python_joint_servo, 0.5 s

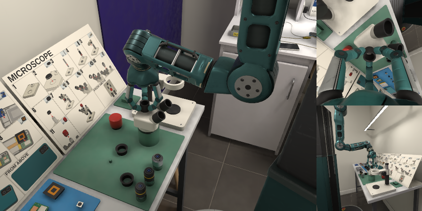R joints -18 -11 111 -35 -81 -117, 354 23 150, 0 1 -100, -71 71 0, 24, tips 0 -20 152, 18 10 152, -17 10 152. Torso joints 843. Base. Camera -138 462 677, 55 -55 -63, -72 -69 -1
arm.servo_j([-0.311, -0.188, 1.930, -0.613, -1.409, -2.045])
arm.gripper.move(0.024)
arm.move_thumb(0.000, -0.020, 0.152)
arm.move_index(0.018, 0.010, 0.152)
arm.move_middle(-0.017, 0.010, 0.152)
torso.move(0.843)
base.move(0.000, 0.000, 0.000)

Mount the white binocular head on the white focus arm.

arm.servo_j([-0.301, -0.152, 2.150, -0.601, -1.619, -2.204])
arm.gripper.move(0.009)
arm.move_thumb(0.000, 0.002, 0.140)
arm.move_index(-0.010, -0.006, 0.133)
arm.move_middle(0.010, -0.006, 0.133)
